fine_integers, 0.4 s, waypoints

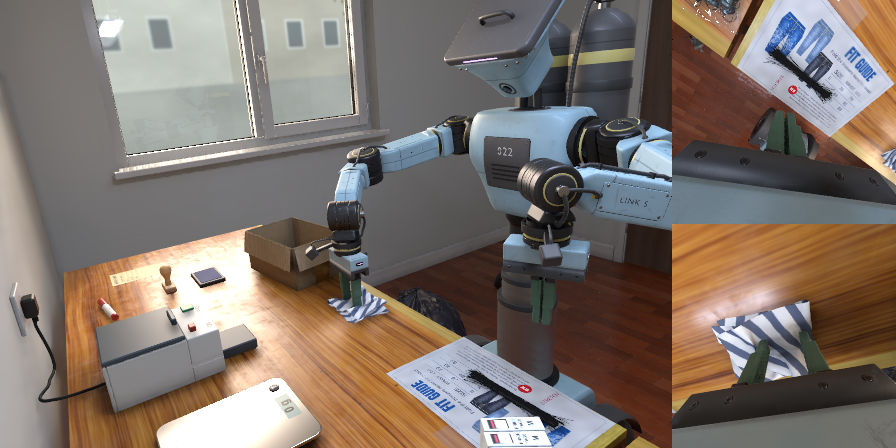R 544 -85 16, 1 2 -100, -8 -100 -2, 43. L 471 369 139, 0 0 -100, 42 -91 0, 3. Camera 1046 757 510, -47 -83 -30, -85 52 -9
54351,-8497,1612,-31232,1310,-75,4281,47107,36924,13905,-30654,-6816,-31,264

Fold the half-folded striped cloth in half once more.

54283,-8393,1157,-31412,1456,15,3582,47137,36930,13885,-30655,-6818,-26,632
